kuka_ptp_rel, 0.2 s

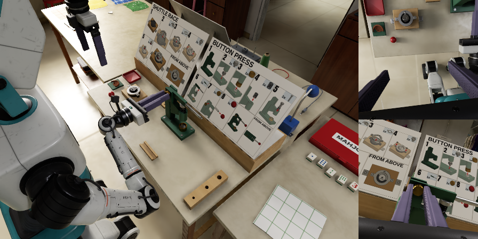R joints 32 7 -69 113 -53 -86 57, 528 -2 193, 100 -6 1, -7 -99 16, 22. L joints -22 141 50 101 138 -93 45, 378 225 343, 0 0 -100, 0 -100 0, 128. Torso joints 300. Base. Camera 107 -556 833, 44 49 -75, 74 -67 0

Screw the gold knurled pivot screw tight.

R: PTP_REL {A1 -3.53, A2 -1.90, A3 3.16, A4 -0.28, A5 -2.45, A6 2.86, A7 14.13}
R: GRIP(18.9)
L: PTP_REL {A1 -0.04, A2 -0.06, A3 -0.04, A4 -0.03, A5 -0.04, A6 0.00, A7 -0.07}
